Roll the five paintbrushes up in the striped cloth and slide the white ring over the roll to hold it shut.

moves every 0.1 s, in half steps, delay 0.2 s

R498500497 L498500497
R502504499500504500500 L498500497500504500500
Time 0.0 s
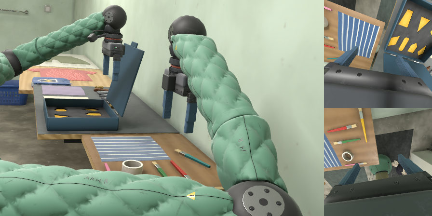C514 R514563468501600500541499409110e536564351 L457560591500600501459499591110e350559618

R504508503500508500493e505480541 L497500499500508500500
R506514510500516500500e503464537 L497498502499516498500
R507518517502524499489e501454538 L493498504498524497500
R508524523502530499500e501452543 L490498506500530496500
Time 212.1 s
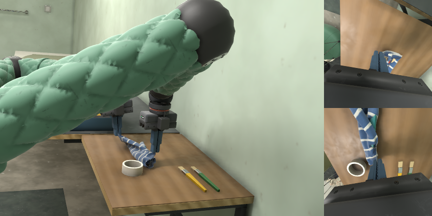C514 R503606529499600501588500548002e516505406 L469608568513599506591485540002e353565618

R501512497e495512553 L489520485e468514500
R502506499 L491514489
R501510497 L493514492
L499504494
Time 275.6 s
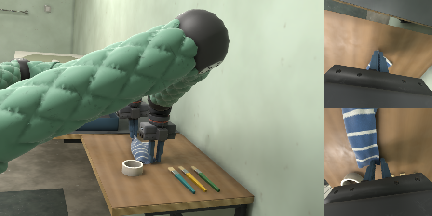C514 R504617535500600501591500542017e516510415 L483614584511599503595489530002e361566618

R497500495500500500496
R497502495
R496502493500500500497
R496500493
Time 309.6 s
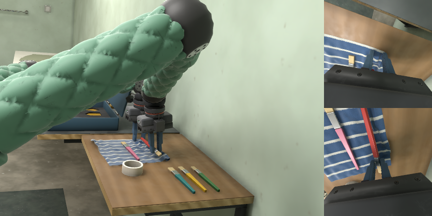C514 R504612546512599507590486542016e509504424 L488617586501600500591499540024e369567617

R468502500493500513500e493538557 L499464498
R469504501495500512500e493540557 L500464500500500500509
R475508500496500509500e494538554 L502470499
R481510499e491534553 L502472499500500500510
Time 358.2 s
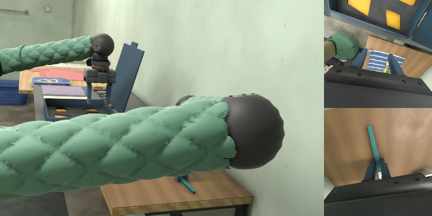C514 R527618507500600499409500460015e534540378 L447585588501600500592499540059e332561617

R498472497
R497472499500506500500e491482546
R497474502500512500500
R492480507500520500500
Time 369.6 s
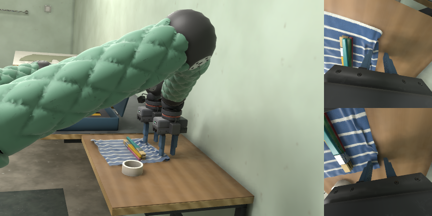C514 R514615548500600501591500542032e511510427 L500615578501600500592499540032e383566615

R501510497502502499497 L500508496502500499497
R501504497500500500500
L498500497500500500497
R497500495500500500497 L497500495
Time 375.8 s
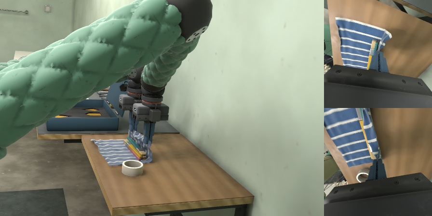C514 R497603540499600501591500542002e507496419 L483603572501600501592499540002e370563617

R487506489 L486504492e463506504
R487508489500498500500 L484504493
R485508490500498500500 L486504492
R485508490500498500500 L485506490
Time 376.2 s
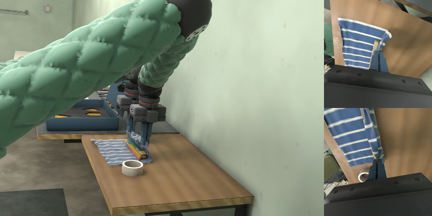C514 R495604539499600501590500543002e506496419 L481604571501600501592499540002e368562617

R488510491500498500500 L488508491
R488510491500498500500 L488510491
R488512491500498500500 L490512490
R491514491500498500500 L491512491
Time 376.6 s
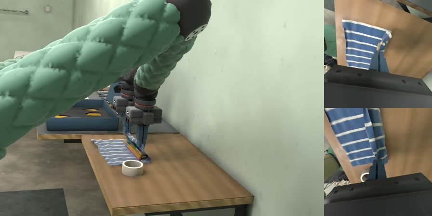C514 R491606537499600501590500544002e506496418 L477605570501600501592499540002e366563618

R492514493500498500500 L492510493
R492514493500498500500 L493510495
R494512494 L495508496
R495508496502498499500 L497506495
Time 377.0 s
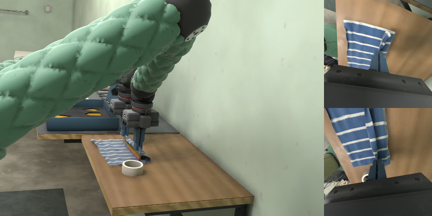C514 R489608536499600501589500546002e506496419 L476608569501600501592499540002e364564618

R498504497
hold
hold
R498500497500500500514 L498500497500500500514
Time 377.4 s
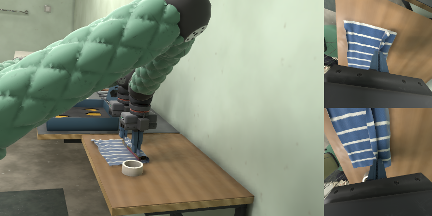C514 R488610536500600502588499547002e506496419 L475609569501600501592499540002e364564618

R497500495500500500507 L497500495500500500507
R497500495500498500500 L494500494
R496500493 L494500494
R493500495500498500500 L494500494
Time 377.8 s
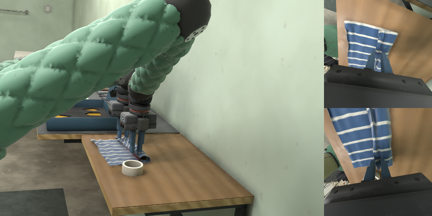C514 R488610535500600502588500547016e506496419 L474609568501600501592499540016e363564618

R491500496500498500517 L493500492500500500517
R490502494 L489502492
R490502494500500500522 L487502493500500500521
R490502494 L487502493
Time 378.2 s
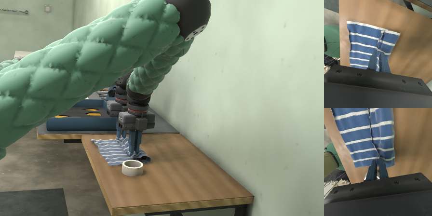C514 R486610535499600501587500548014e506496419 L473609568501600501592499540010e362564618

R490502494 L489502492
R491502496 L490502494
R492504498 L491502496
R494504497 L492504498
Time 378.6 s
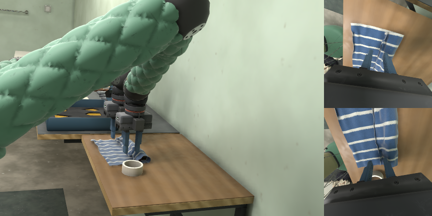C514 R484610534499600501588500548030e506495419 L470610567501600501592499540030e360565618

R495506496 L494506497
R498508497 L497510495
R499512498 L500512496
R501514497 L501512497
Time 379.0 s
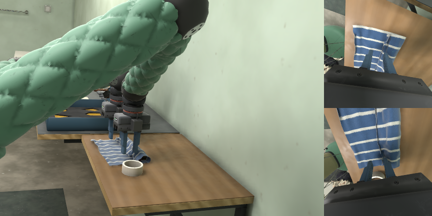C514 R483611534499600501587500548030e505495420 L468611567501600501592499540030e358565618

R501514497 L501512497
R501514497 L500512496
R500512496 L500510496
R500510496 L500508496
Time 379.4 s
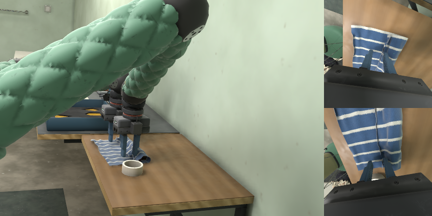C514 R483614534499600501587500548030e506496421 L468613567501600501592499540030e358566618

R500508496 L500506496
L500504496
hold
R501500497
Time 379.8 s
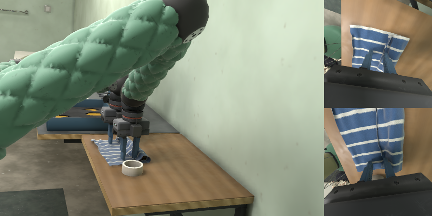C514 R482616534499600501588500548030e506497422 L468615567501600501592499540030e358567618

hold
L501500497
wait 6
R501496497 L500496496
R501492497 L500492496
R500486496 L500484496e473498501
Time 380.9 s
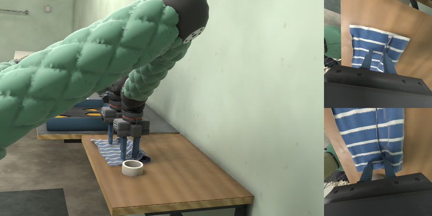C514 R483615534499600501587500548030e506497422 L468615567501600501592499540030e358567618

R497482495 L498480497
R493480492500498500500 L494478494
R486482492500496500504 L487482489500500500505
R478484489500494500500 L480486484
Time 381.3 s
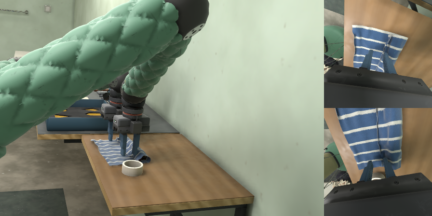C514 R482612534499600501587500549030e506496420 L468612567501600501592499540030e358565618

R472490486500492500503 L473490481500500500504
R465496483500488500500 L468494479
R464500481500488500500 L465500478
R468504484500488500500 L468504479
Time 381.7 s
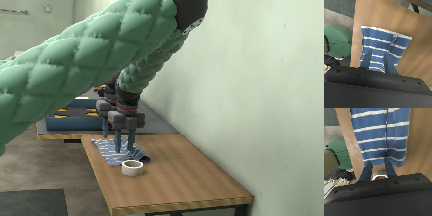C514 R478609532499600501585500552034e504493419 L464609565501600501592499540034e355565618

R472506486500490500503 L471504482
R478506489500492500500 L481504486
R486504492 L488502491498500501505
R494502494500498500500
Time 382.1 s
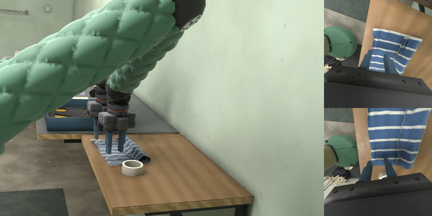C514 R470610529499600501580500560035e504492419 L456609561501600501592498540034e351565618

L499500494
L500500496501500502497
L500500496
hold
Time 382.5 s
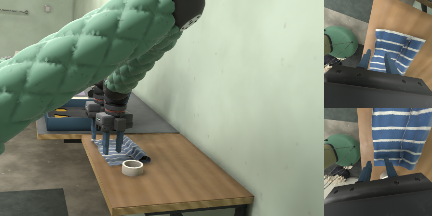C514 R469610529499600501579500561036e503492419 L455610560501600500592499540039e349565618

hold
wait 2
R498506501501500497497 L496504497501500497500
R493512504503500496496 L490510499502500495496
R484518509505500493500 L482516501503500494500
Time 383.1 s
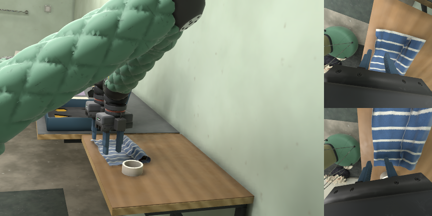C514 R469610529499600501579500561036e503492419 L455610560500600500592500540036e350565618

R480520509504500491496 L482518501505500493500
R482520505502500492500 L486520499503500494496
R489520501503500496500 L490520499502500495500
R497518499 L496518497
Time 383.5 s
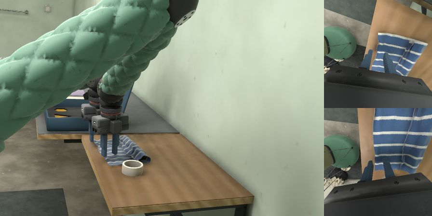C514 R466613531504600503579495561028e500490424 L452613561505600503591494540032e344567618

R499516498 L500514496500500500500
R499512498 L503510496e469502497
R501510497500500500503 L501508497
hold
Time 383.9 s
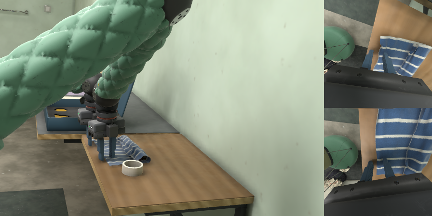C514 R465617531505600504579493561028e498490427 L451616561507600503591492540028e342568618

hold
R501506497501500497496
L502502495500500500503
L502502495500500500503
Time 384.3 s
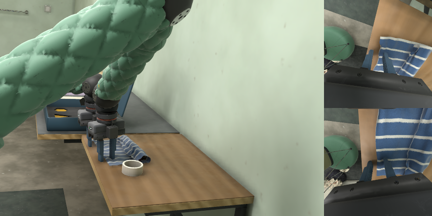C514 R465618532505600504579494561031e499490428 L451617561507600503591492540027e341567618

R503506496500500500500 L503502496500500500503
R503504498500500500497 L503502496500500500503
L501502497500500500496
R503504498
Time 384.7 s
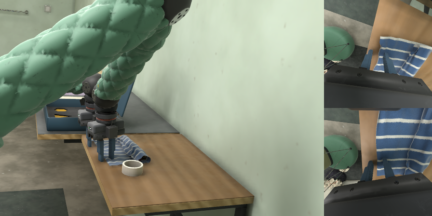C514 R465618531505600504579493562028e498490428 L451617561507600503591492540031e342567618

hold
hold
hold
hold
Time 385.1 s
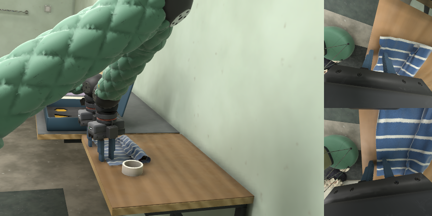C514 R465618531505600503579494562025e499491428 L451617561507600503591492540027e341567618

R503504498502500499496 L503502496500500500496
R504504500
R505504502 L504502495500500500496
R505504502501502497496 L505502497
L505502497500500500496
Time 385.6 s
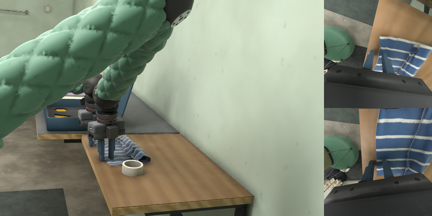C514 R465618532505600504579494562021e499491427 L451617561507600503591492540023e342567618

R505504502501500497496 L505500497
R505504502 L505500497500500500496
R505502502502500499496 L504500500
R504502500 L503500498
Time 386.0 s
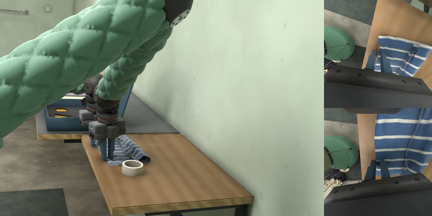C514 R466618532505600503579494561015e499491428 L452617561507600503591493540015e343567618

R504502500502500499497 L503500498
R504502500 L503500498502500499497
R503502501502500499497 L503500498
R502502499 L503500496500500500497
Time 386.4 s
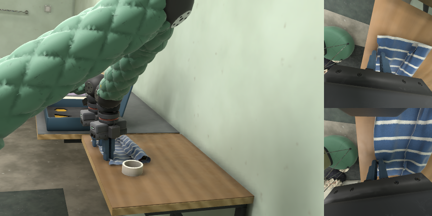C514 R466618533505600504579494561007e499491428 L453617562507600503591493540012e343567618

R501502497499500498505 L501500497
L501500497500500500506
hold
R501502497500500500497 L500500496500500500503
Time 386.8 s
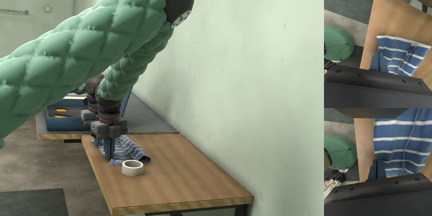C514 R467618533506600504579493562002e499491428 L453617562507600503591492540002e343567618

hold
R501502497500500500505 L503500496
hold
hold
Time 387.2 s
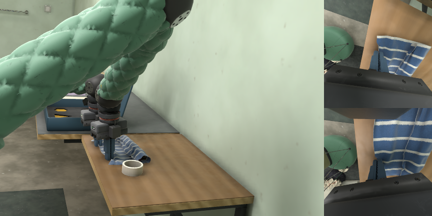C514 R467618533506600504578493562001e499491428 L453617562507600503591492540003e343567618

R501502497502502499497
hold
R501502497500500500500
R501502497500500500505
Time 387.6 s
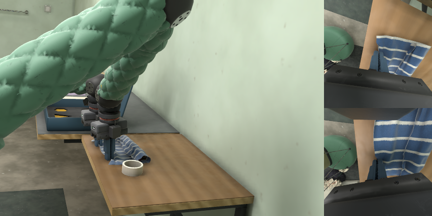C514 R467618533506600504579493561003e499491428 L454617562507600503591492540003e344567618

R501502497500500500505
hold
hold
R501502497500500500497 L500500496500500500497
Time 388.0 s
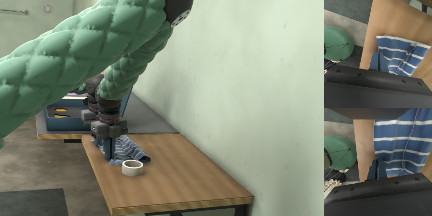C514 R467618533506600504579493561004e499491428 L454617562507600503591492540003e344567618

hold
hold
hold
hold
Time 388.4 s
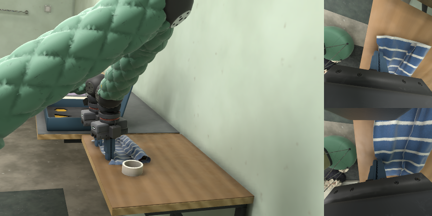C514 R467618533506600504579493561001e499491428 L454617562507600503591492540001e344567618

R500502496500500500506 L501500497500500500506
hold
hold
R501502497
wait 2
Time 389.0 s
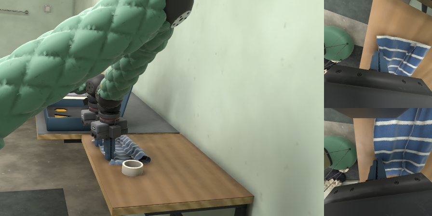C514 R467618533506600504579493561002e499491428 L454617562507600503591492540001e344567618

R501498497 L501496497
R503494498 L503492498
R506486499 L506486499499500503500
R506480499501500502500 L509482500
R508478498499500503500 L512478500
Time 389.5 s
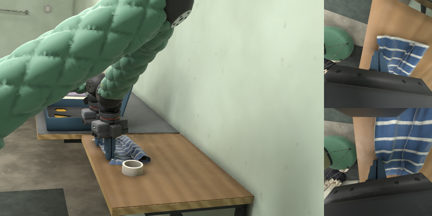C514 R467617533506600504579493561002e499491428 L454616562507600503591492540001e344567618

R509476500 L512476500499500503500
R510478501499502503500 L512476500
R510478501497504504500 L511478503497500504500
R512480500497504504500 L510480501497500504500
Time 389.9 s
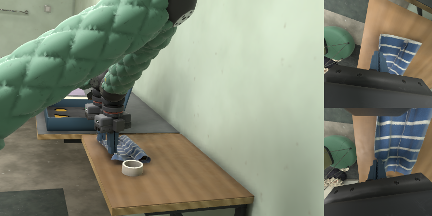C514 R469612534504600504579495561002e500490425 L456611563505600503591494540001e347566618

R513478502497502504500 L510478501498500505500
R513480502498504505500 L513478502
R514482504498504505500 L514478501498500505500
R516482505497504504500 L517480502e490496499
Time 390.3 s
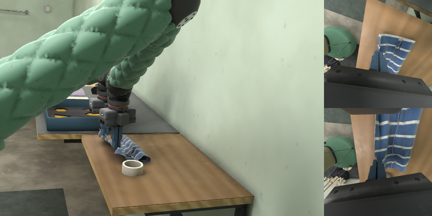C514 R472607535501600502581498559002e502491423 L459607564502600501592498540001e350565618

R518484504497504504500e499532539 L518484504498500505500
R518486504498504505500 L517486506497500506500e496504500
R519484505498504505500 L519486505497500506500
R519492505497506506500 L519494505498500505500
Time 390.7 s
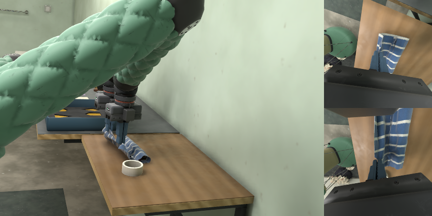C514 R475604536498600500582502557002e503494421 L462603566499600500592501540001e354562618

R522486506497506506500 L521488509498500505500
R522490506497506506500 L522488506497500506500
R524494505497504506500 L521492504497500506500
R522496506497504506500 L522494506498500508500
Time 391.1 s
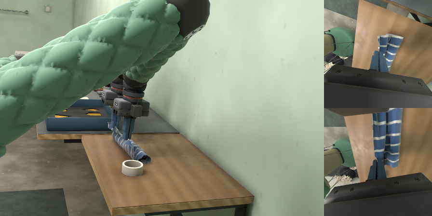C514 R480600538492600498584507553002e506495420 L467600568494600498591507540001e359561618

R522496506495506507500 L523494508496500509500
R522498506495506507500 L523496508496500509500
R522500506495504507500 L520498507498498508500
R522500506495504507500 L522500506498500508500
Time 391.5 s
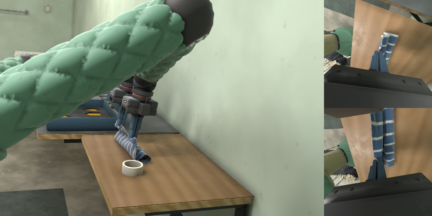C514 R485599540487599495586514550002e508499421 L472599570488599495591513540001e366561618

R522502506495504507500 L521502509496500509500
R522506506496504509500 L521504509496500509500
R522506506496504509500 L522506506496500509500
R521508504494504510500 L522508506496500509500e511508499
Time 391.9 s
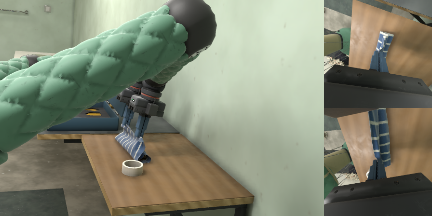C514 R489599543480598492586521546002e510504422 L476599573481598492590521540001e372561617

R520510503494504510500 L519508505497500511500e511506499
R519512505494502510500 L516510505497500511500e511506499
R516512505494502510500 L515514506495500512500e512504498
R515518503494502510500 L515514506495500512500e508500498
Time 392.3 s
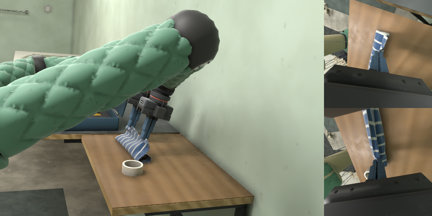C514 R493601544474596490585528544002e513510424 L480600574475596489588527539001e378560616

R515518503494502510500 L512516505495500512500e508502498
R513520502492500511500 L511516503495500512500e512502498
R510520501494500510500 L510518501495500512500e511502499
R509522500496500509500 L510520501496500509500e512502498
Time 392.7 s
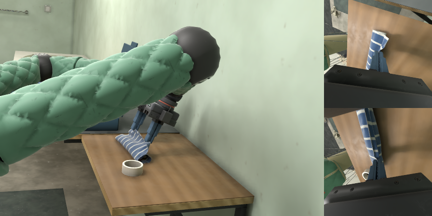C514 R497604546465592486583538541002e515517427 L484604576465593484585538537001e383558614

R507522501496500509500 L507520501498500508500e506504499
R503516498497500506500 L504514500498500505500e502502499
R502510499497500504500 L502508499499500503500e500500500
L498504497499500503500e497506502
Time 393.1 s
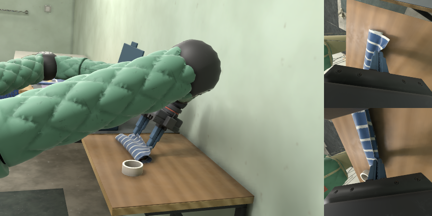C514 R499608547458589482580546539002e516524430 L486608577459589482582545536001e388556613

hold
hold
L501500497
hold
